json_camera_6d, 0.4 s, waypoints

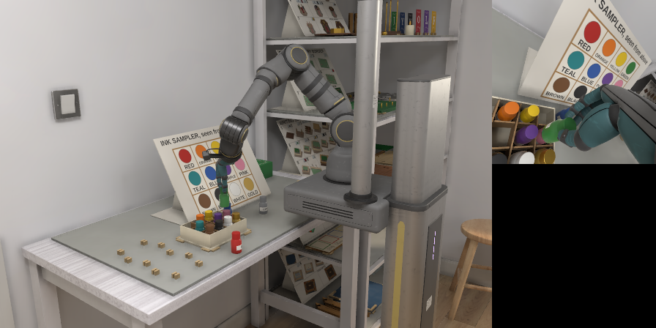R -67 70 1378, 3 97 24, -26 -23 94, 16, tips 13 24 104, 18 52 105, 3 53 105. Base. Camera 559, -2 -97 -25
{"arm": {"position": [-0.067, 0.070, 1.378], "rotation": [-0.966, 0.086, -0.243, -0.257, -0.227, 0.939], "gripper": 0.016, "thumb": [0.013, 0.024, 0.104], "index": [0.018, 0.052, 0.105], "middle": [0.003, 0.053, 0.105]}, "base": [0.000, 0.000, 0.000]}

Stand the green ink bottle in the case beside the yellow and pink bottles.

{"arm": {"position": [-0.090, 0.092, 1.423], "rotation": [-0.994, 0.050, -0.096, -0.105, -0.247, 0.963], "gripper": 0.001, "thumb": [0.013, 0.035, 0.101], "index": [0.018, 0.045, 0.103], "middle": [0.004, 0.049, 0.104]}, "base": [0.000, 0.000, 0.000]}
